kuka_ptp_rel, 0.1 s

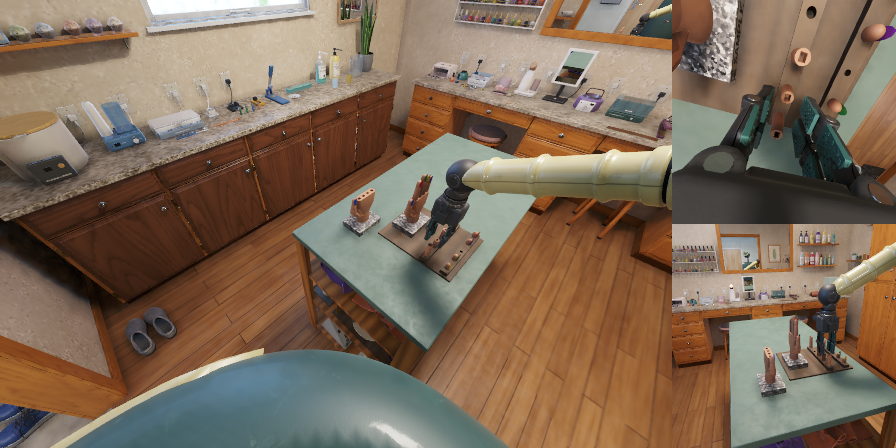R joints 111 7 55 91 -66 -60 -102, 727 139 87, 0 0 -100, -11 -99 0, 34. Torso joints 654. Base. Camera 113 51 684, 54 45 -72, 64 -77 0

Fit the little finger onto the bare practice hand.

PTP_REL {A1 -0.12, A2 0.08, A3 0.08, A4 0.03, A5 -0.17, A6 -0.03, A7 0.06}
